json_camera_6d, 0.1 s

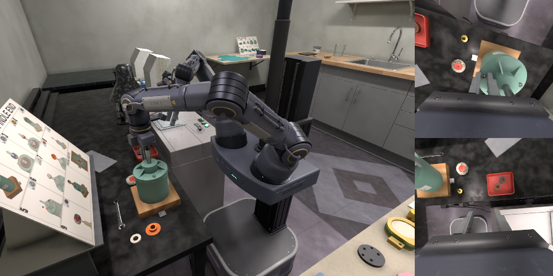R -169 -78 978, -33 90 30, -47 -43 77, 48. L -222 79 782, 1 87 49, 62 38 -68, 14. Base. Camera 1366, 0 -87 -49
{"right": {"position": [-0.169, -0.078, 0.978], "rotation": [-0.818, -0.108, -0.565, -0.474, -0.430, 0.768], "gripper": 0.048}, "left": {"position": [-0.222, 0.079, 0.782], "rotation": [0.782, -0.310, 0.540, 0.623, 0.379, -0.684], "gripper": 0.014}, "base": [0.000, 0.000, 0.000]}

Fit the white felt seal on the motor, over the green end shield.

{"right": {"position": [-0.169, -0.079, 0.978], "rotation": [-0.818, -0.108, -0.565, -0.474, -0.430, 0.768], "gripper": 0.048}, "left": {"position": [-0.222, 0.075, 0.779], "rotation": [0.781, -0.311, 0.541, 0.624, 0.380, -0.683], "gripper": 0.014}, "base": [0.000, 0.000, 0.000]}
